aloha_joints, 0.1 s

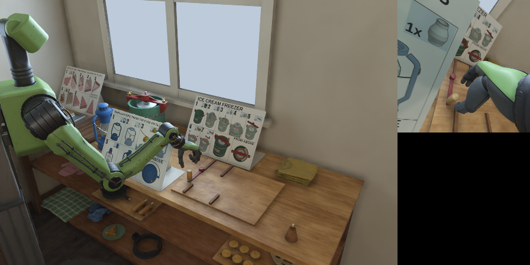R joints 25 -3 94 -83 -4, 607 -131 115, 0 0 -100, 100 7 0, 51, tips 15 14 124, 24 80 125, 6 80 125, -10 40 66. Torso joints 705. Base. Camera -33 -1229 918, 48 75 -46, 84 -54 -2
[0.444, -0.046, 1.647, -1.444, -0.068, 0.53, 0.015, 0.014, 0.124, 0.024, 0.080, 0.125, 0.006, 0.080, 0.125, -0.010, 0.040, 0.066, 0.705, 0.000, 0.000, 0.000]

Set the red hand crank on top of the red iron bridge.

[0.444, -0.047, 1.639, -1.435, -0.068, 0.54, 0.015, 0.014, 0.124, 0.024, 0.080, 0.125, 0.006, 0.080, 0.125, -0.010, 0.041, 0.066, 0.705, 0.000, 0.000, 0.000]
